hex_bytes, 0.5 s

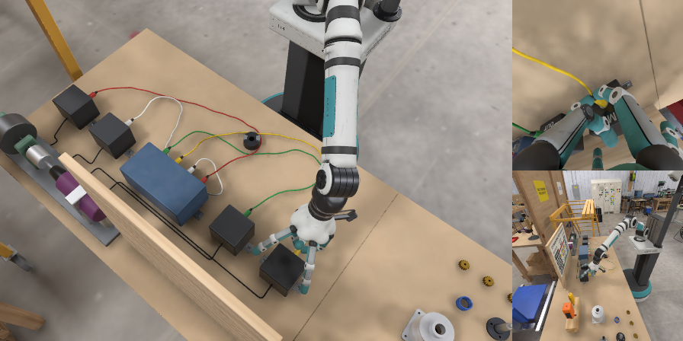R 117 957 300, -23 93 -28, -59 -36 -73, 158, tips 0 28 99, 9 -10 146, 69 95 129, -69 95 130, -9 -10 146. Base. Camera 1008, 1 88 48, 100 -1 0

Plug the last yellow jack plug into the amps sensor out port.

7FD74E7F38008008000008008028118017EB80D800800800800800800800800800800800800
